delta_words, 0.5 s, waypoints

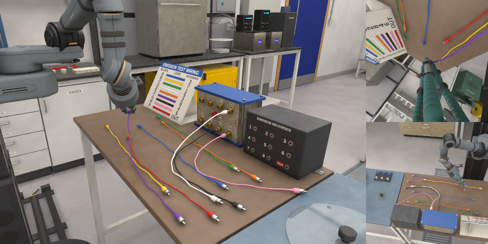R -214 341 989, -7 65 76, 6 76 -65, 16. Base. Camera 473, 0 37 93, 100 0 0

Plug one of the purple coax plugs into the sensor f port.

R right 174 up 14 away 12 cw 37 close 16 B500500500
